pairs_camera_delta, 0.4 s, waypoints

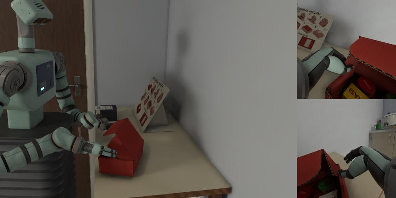R -148 209 990, 68 32 66, 66 12 -74, 35, tips 14 16 104, 17 64 105, 4 62 106. L -104 174 1230, 69 61 -39, -66 31 -69, 0, tips 19 -33 103, 16 -45 106, 4 -43 106. Base. Camera 610, 3 -96 -28

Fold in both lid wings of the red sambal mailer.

R: position x=+12 y=-38 z=-26 rotation rx=-12.0 ry=-17.0 rz=+8.9 grip=+21 thumb thumb_x=-1 thumb_y=-14 thumb_z=+0 index index_x=+0 index_y=+11 index_z=+0 middle middle_x=-1 middle_y=+12 middle_z=-1 | L: position x=+0 y=+4 z=+0 rotation rx=-0.1 ry=+0.8 rz=+0.6 thumb thumb_x=-5 thumb_y=-19 thumb_z=-8 index index_x=+1 index_y=+13 index_z=-5 middle middle_x=+0 middle_y=+7 middle_z=-4 | base forward=+0 left=+0 turn_left=+0.0
